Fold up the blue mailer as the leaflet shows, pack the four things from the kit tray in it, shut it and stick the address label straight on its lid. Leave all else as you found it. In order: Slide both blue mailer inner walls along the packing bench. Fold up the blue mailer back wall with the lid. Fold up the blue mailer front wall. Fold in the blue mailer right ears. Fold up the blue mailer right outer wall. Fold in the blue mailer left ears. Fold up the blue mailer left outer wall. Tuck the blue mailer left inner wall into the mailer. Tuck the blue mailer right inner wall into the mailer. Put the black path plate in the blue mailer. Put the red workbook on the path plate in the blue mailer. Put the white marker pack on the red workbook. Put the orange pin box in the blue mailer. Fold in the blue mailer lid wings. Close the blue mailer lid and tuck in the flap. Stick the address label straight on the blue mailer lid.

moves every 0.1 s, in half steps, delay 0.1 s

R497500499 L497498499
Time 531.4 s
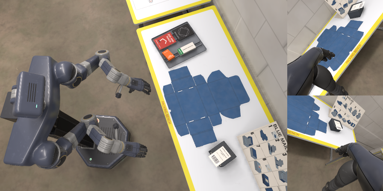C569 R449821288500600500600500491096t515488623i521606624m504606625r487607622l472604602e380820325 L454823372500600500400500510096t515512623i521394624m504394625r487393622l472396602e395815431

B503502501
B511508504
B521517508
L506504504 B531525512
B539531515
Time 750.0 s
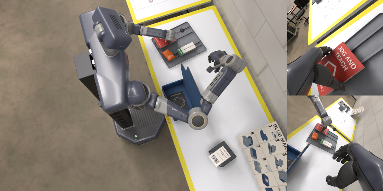C569 R561783393501600498471502596049t515514624i521577625m504578626r488579622l470592608e531766315 L500874496502600496537495407096t513495627i523374614m504378622r486375614l465382591e432816487

L498410474501514502500e506480526
L498416445501532502500e506482522
L500436420503546501500e507486514
L501452408504554500500e514488511
L501462402502556499500e521488512
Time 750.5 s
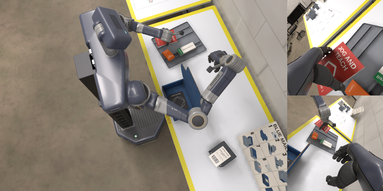C569 R561783393501600498471502596049t515514624i521577625m504578626r488579622l470592608e531766315 L500855483501600498509498400096t513495627i523374614m504378622r486375614l465382591e433812492

L500468404502556499500e529488510
L499472407503558501500e535488507
L495482413501558502500e533486508
L492490421498556501500e528484511
L491498427498556501500e524482513
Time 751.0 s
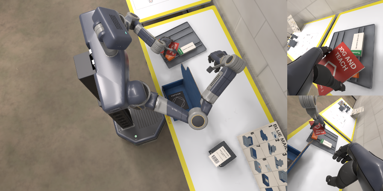C569 R561783393501600498471502596049t515514624i521577625m504578626r488579622l470592608e531766315 L500848457500600500455500411096t513495627i523374614m504378622r486375614l465382591e441809495

L489504432498556501500e522478514
L486510436499556503500e520476514
L486514436497556504500e522476514
L489514427496556502500e529480506
L493514419498556501500e541492493
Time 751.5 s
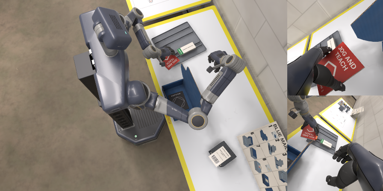C569 R561783393501600498471502596049t515514624i521577625m504578626r488579622l470592608e531766315 L497850438497600499415497447096t513495627i523374614m504378622r486375614l465382591e448803498

L505512406498544501500e555514466
L517510398498530501500e559534440
L527506396498516501500e557546416
L533504395e552548403
L534504396499500498500e550538397
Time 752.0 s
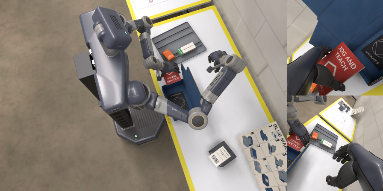C569 R561783393501600498471502596049t515514624i521577625m504578625r488579622l470592608e531766315 L501853411496600499403496476096t513495627i523374614m504379622r486375614l465382591e463808485

L535504398e549522400
L535502400e550508402
L535502398e551494404
L535502398e549484405
L534502405e542478413
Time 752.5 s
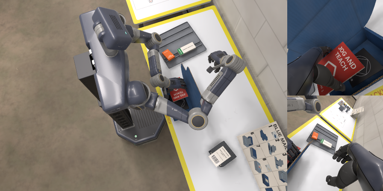C569 R561783393501600498470502596049t515514624i521577625m504578626r488579622l470592608e531766315 L511855382496600500403496477096t513495627i523374614m504379622r486375614l465382591e477813456

L521498443
L507496483
hold
hold
hold
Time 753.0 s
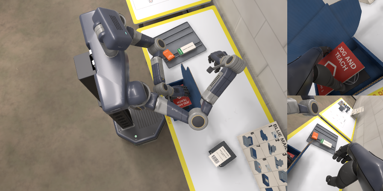C569 R561783393501600498471502596049t515514624i521577625m504578626r488579622l470592608e531766315 L514855371496600499403496476096t513495627i523374614m504379622r486375614l465382591e482810443

hold
hold
L497498504
L497498504
hold
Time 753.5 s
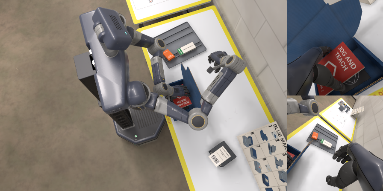C569 R561783392501600498471502596049t515514624i521577625m504578626r488579622l470592608e531766315 L514855372497600499403497476096t513495627i523374614m504379622r486375614l465382591e482810444

hold
hold
L499528503
L503558505
L501566506
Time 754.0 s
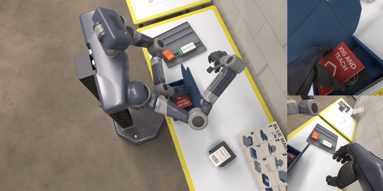C569 R561783392501600498471502596049t515514624i521577625m504578625r488579622l470592608e531766315 L515860372496600499403496476096t513495627i523374614m504379622r486375614l465382591e481811444

L499564503e487512502
L498566501e490510498
L496562500e487510495
L496542502
L498524501
